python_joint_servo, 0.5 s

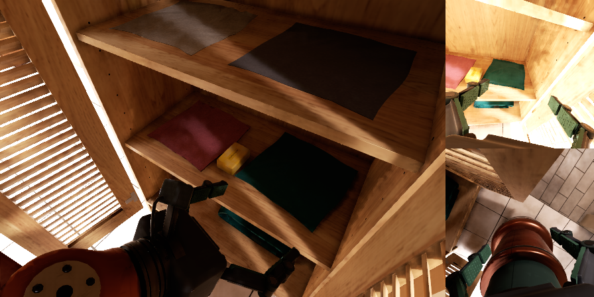R joints 7 21 -68 106 12 -87 70, 266 -54 121, -1 0 -100, 0 -100 0, 138. L joints -15 12 -38 89 -69 -59 -80, 420 245 194, 75 44 -50, 51 -86 0, 138. Torso joints 406. Camera 346 69 550, 10 68 -73, 99 -17 -2
right.servo_j([0.130, 0.368, -1.179, 1.843, 0.209, -1.526, 1.227])
right.gripper.move(0.138)
left.servo_j([-0.269, 0.202, -0.666, 1.554, -1.210, -1.031, -1.401])
left.gripper.move(0.138)
torso.move(0.406)

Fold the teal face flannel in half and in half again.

right.servo_j([0.090, 0.338, -1.130, 1.846, 0.147, -1.540, 1.174])
left.servo_j([-0.265, 0.203, -0.662, 1.568, -1.228, -1.030, -1.391])
torso.move(0.355)
